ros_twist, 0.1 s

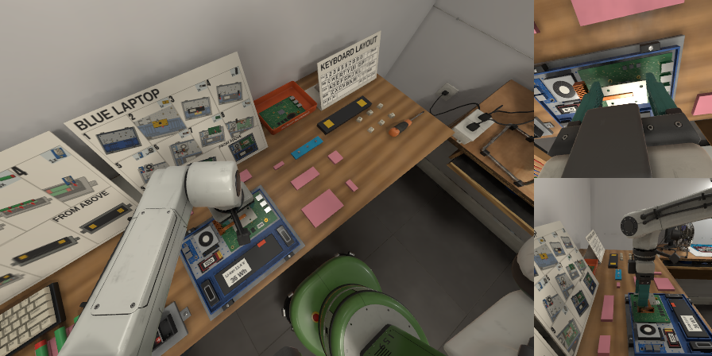R 621 171 65, 0 0 -100, 0 -100 0, 71. Base. Head -35 68. Camera 489 163 569, 31 -22 -93, -57 -82 0

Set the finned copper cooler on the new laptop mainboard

twist: {linear: {x: -0.001, y: -0.003, z: -0.008}, angular: {x: 0.00, y: 0.00, z: 0.00}}
gripper: {position: 0.061}
cmd_vel: {linear: {x: 0.000, y: 0.000}, angular: {z: 0.00}}
head: {pan: 0.00, tilt: 0.00}
